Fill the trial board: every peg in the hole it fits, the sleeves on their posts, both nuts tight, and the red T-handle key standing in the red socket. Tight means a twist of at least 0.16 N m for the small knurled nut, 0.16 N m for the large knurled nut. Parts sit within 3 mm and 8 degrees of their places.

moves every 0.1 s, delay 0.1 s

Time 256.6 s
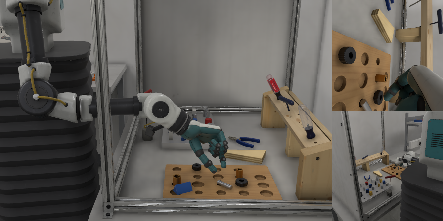C519 R532617478545573449575501567012t515527624i515566625m507543574r490540566l479539559e415572492

R500513500
R499507500
hold
hold
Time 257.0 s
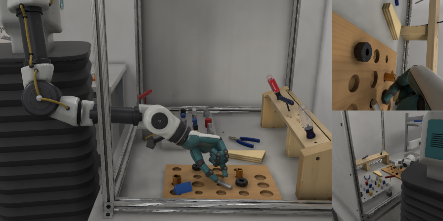C519 R533622477547571447575500566012t515527624i515566625m507543574r490540566l479539559e416572494

hold
R500501501
R500503502
R500504502
R500504501
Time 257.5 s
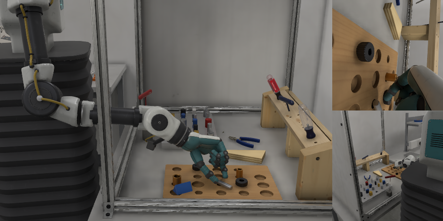C519 R533623478547571447575500566012t515527624i515566625m507543574r490540566l479539559e416573495

R500504501
R500504501
R500502501
hold
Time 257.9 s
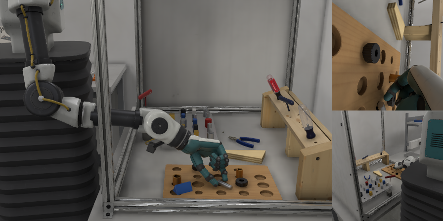C519 R533625478547571447575500566012t514527624i515566625m507543574r490540566l479539559e417573496

hold
Rt500506500i500496500
R500500501
Ri500496500
Rt501505500i501495500
